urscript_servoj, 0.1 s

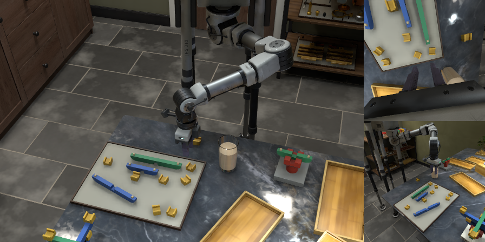R joints -37 103 96 104 78 81 41, 721 -128 156, 0 0 -100, -96 28 0, 32. Torso joints 568. Base. Camera 1881 -45 1358, -73 -6 -68, -5 100 -4
servoj([-0.6391, 1.8040, 1.6750, 1.8122, 1.3665, 1.4224, 0.7135])
rq_move(181)
set_torso([0.568])
set_base([0.000, 0.000, 0.0000])

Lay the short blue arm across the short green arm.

servoj([-0.5080, 1.7827, 1.7052, 1.7737, 1.3897, 1.3992, 0.6158])
